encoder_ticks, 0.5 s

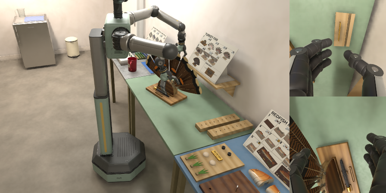R joints 93 39 -117 132 -75 -40 -17, 445 -192 208, 42 -7 -90, -86 -35 -37, 110, tips 0 -65 145, 23 63 147, 0 63 147, -23 63 147. L joints 100 38 -125 76 -61 11 -34, 633 338 211, 8 2 -100, 95 29 8, 23, tips 0 21 145, 23 -20 147, 0 -20 147, -23 -20 147. Torso joints 934. Base. Camera 111 -1710 1120, 7 84 -54, 100 -8 1
3103,2488,716,3553,1198,1592,1857,110,0,-65,145,23,63,147,0,63,147,-23,63,147,3190,2477,622,2908,1357,2170,1666,23,0,21,145,23,-20,147,0,-20,147,-23,-20,147,934,0,0,2048

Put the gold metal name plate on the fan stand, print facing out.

3103,2489,716,3552,1199,1592,1856,110,0,-65,145,23,63,147,0,63,147,-23,63,147,3126,2439,615,2822,1389,2193,1639,23,0,21,145,23,-19,146,0,-19,147,-23,-19,147,934,0,0,2048
